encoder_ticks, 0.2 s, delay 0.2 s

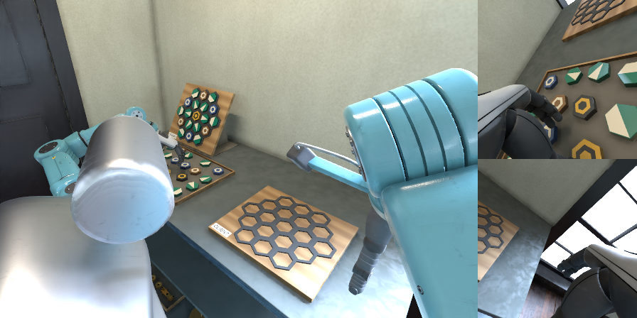R joints 156 59 -65 107 100 -116 50, 482 -297 296, 0 0 -100, 100 0 0, 96, tips 15 -12 123, 21 106 124, 4 106 125. L joints 121 104 -76 103 108 -75 -25, 484 517 58, 0 0 -100, -91 41 0, 58, tips 15 -11 125, 21 -83 126, 4 -83 125. Torso joints 28. Base. Camera 199 -374 550, 51 73 -46, 83 -56 3
3818,2719,1310,3261,3181,733,2618,96,15,-12,123,21,106,124,4,106,125,3421,3229,1187,3215,3282,1198,1764,58,15,-11,125,21,-83,126,4,-83,125,28,0,0,2048

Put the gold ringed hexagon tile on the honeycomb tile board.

3810,2723,1307,3268,3179,740,2619,96,15,-12,123,21,106,124,4,106,125,3484,3245,1126,3221,3276,1185,1757,58,15,-11,125,21,-83,126,4,-83,125,31,0,0,2048
